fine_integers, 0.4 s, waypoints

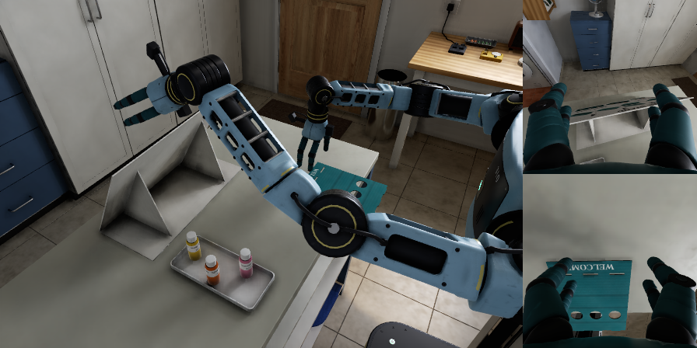R 549 -225 59, 0 0 -100, -7 -100 0, 100, tips 19 -58 131, 19 58 131, -19 58 131, -19 -58 131. L 788 156 383, 83 -26 -50, -27 -96 6, 112, tips 19 66 131, 19 -66 131, -19 -66 131, -19 66 131. Base. Camera 269 655 757, 36 -67 -65, -89 -46 -1
54902,-22490,5893,-31366,1120,-4,9993,1859,-5775,13107,1857,5838,13103,-1857,5769,13145,-1857,-5771,13124,78771,15617,38272,25489,-3129,14636,11170,1860,6606,13107,1857,-6609,13104,-1857,-6610,13104,-1857,6607,13105,0,0,0

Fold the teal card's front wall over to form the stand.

54910,-22471,5904,-31373,1119,-4,9998,1859,-5789,13104,1857,5827,13161,-1857,5806,13136,-1857,-5734,13133,75361,7102,42347,20079,-4503,15042,11170,1860,6612,13103,1857,-6616,13100,-1857,-6616,13100,-1857,6616,13100,-8,-1,-3
